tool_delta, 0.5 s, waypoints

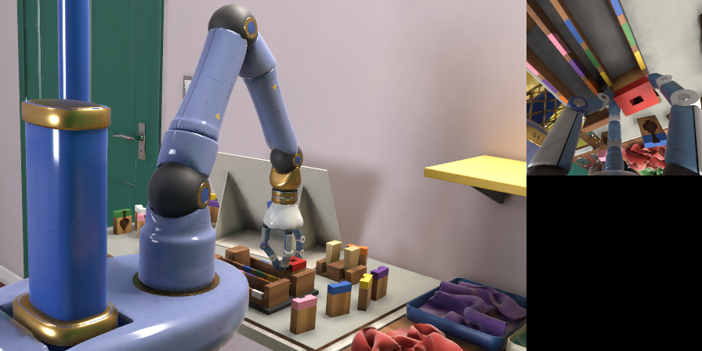R 69 485 1352, 1 100 0, 98 -1 -22, 35, tips 0 -8 146, 52 30 148, -7 5 146. Base. Camera 574, 1 20 98, 100 -6 0

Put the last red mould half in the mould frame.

R497506501500500500485t500503499i492496501m505499498 B500500500
